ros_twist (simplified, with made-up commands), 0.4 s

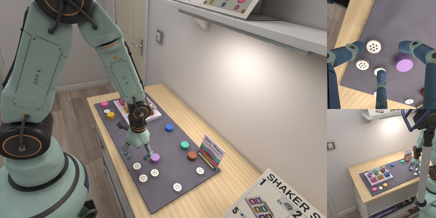R 308 -57 81, 0 1 -100, 100 -2 0, 62, tips 0 -39 146, 34 20 146, -34 20 147. Base. Camera 89 -485 685, 49 64 -60, 84 -54 10

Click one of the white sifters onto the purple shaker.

twist: {linear: {x: -0.017, y: -0.037, z: -0.051}, angular: {x: 0.00, y: 0.00, z: 0.00}}
gripper: {position: 0.062}
thumb: {thumb_x: 0.000, thumb_y: 0.000, thumb_z: 0.000}
index: {index_x: 0.000, index_y: 0.000, index_z: 0.000}
middle: {middle_x: 0.000, middle_y: 0.000, middle_z: 0.000}
cmd_vel: {linear: {x: 0.000, y: 0.000}, angular: {z: 0.000}}
